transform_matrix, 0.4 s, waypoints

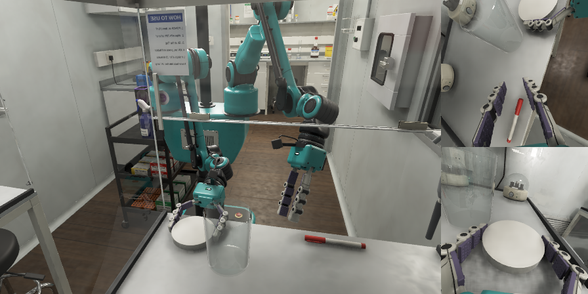R 684 163 12, 97 -8 -22, -8 -100 0, 110. L 637 399 83, 49 -23 -84, -81 -48 -35, 40. Camera 1200 374 491, -89 -22 -40, -23 97 -3
right matrix: 0.218 -0.080 0.973 0.684 -0.021 -0.997 -0.078 0.163 0.976 -0.003 -0.219 0.012; gripper: 0.110
left matrix: 0.321 -0.808 0.494 0.637 -0.849 -0.477 -0.228 0.399 0.420 -0.346 -0.839 0.083; gripper: 0.040

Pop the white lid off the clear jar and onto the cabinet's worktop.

right matrix: 0.220 -0.079 0.972 0.684 -0.021 -0.997 -0.077 0.163 0.975 -0.003 -0.221 0.010; gripper: 0.116
left matrix: 0.334 -0.848 0.412 0.615 -0.939 -0.339 0.063 0.414 0.086 -0.408 -0.909 0.065
